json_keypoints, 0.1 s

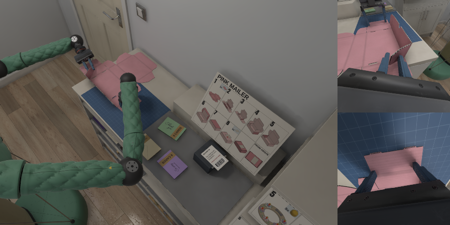R 812 -78 16, -1 17 -99, -100 -8 0, 100. L 776 257 47, -18 -89 -42, -91 31 -27, 24. Base. Camera 364 -914 1253, 38 41 -83, 73 -68 0
{"right": {"points": [813.8, -98.2, 134.4, 871.9, -73.0, 16.1, 752.4, -82.7, 16.1]}, "left": {"points": [796.9, 364.6, 96.9, 755.7, 264.2, 41.1, 795.8, 250.7, 53.1]}, "base": [0.0, 0.0, 0.000]}

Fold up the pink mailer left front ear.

{"right": {"points": [813.5, -97.8, 127.9, 871.3, -72.1, 9.6, 751.7, -82.0, 9.9]}, "left": {"points": [802.7, 331.9, 104.7, 760.9, 235.2, 43.3, 800.3, 220.4, 55.3]}, "base": [0.0, 0.0, 0.001]}
